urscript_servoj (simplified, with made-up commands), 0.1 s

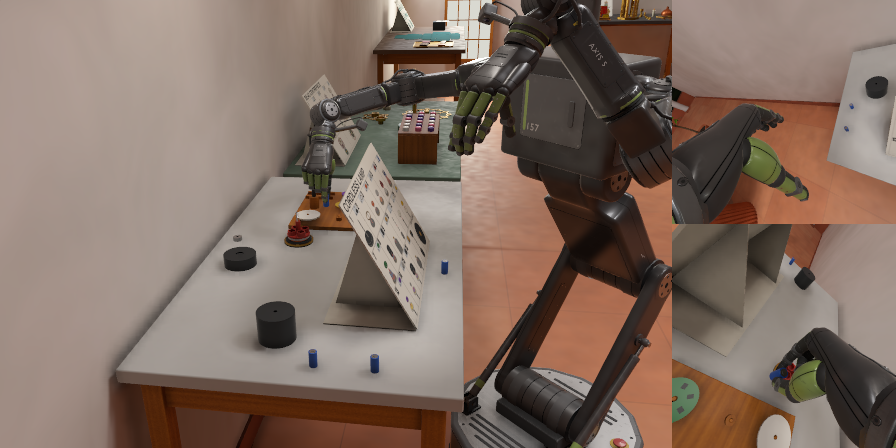R joints -8 78 3 95 104 -59 -48, 409 -446 112, -1 1 -100, 73 69 0, 4, tips 15 33 124, 16 60 125, 7 44 68, -10 41 61, -21 40 55. L joints 87 30 -36 89 51 -115 33, 549 214 436, 0 0 -100, -100 0 0, 96, tips 15 12 123, 21 -106 124, 4 -106 125, -13 -107 122, -28 -104 102. Torso joints 422. Base. Camera 1271 868 708, -52 -76 -40, -82 57 -3
right: servoj([-0.1374, 1.3552, 0.0559, 1.6524, 1.8177, -1.0372, -0.8303])
right: rq_move(245)
right: set_thumb([0.015, 0.033, 0.124])
right: set_index([0.016, 0.060, 0.125])
right: set_middle([0.007, 0.044, 0.068])
right: set_ring([-0.010, 0.041, 0.061])
right: set_little([-0.021, 0.040, 0.055])
left: servoj([1.5144, 0.5183, -0.6239, 1.5481, 0.8904, -2.0041, 0.5782])
left: rq_move(0)
left: set_thumb([0.015, 0.012, 0.123])
left: set_index([0.021, -0.106, 0.124])
left: set_middle([0.004, -0.106, 0.125])
left: set_ring([-0.013, -0.107, 0.122])
left: set_little([-0.028, -0.104, 0.102])
set_torso([0.422])
set_base([0.000, 0.000, 0.0000])

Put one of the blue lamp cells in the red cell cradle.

right: servoj([0.1652, 1.2857, -0.1675, 1.5563, 1.6724, -1.0384, -0.6673])
right: rq_move(255)
right: set_thumb([0.015, 0.039, 0.123])
right: set_index([0.016, 0.054, 0.124])
right: set_middle([0.006, 0.044, 0.068])
left: servoj([1.5136, 0.5185, -0.6235, 1.5487, 0.8907, -2.0041, 0.5787])
set_base([0.000, 0.000, -0.0004])
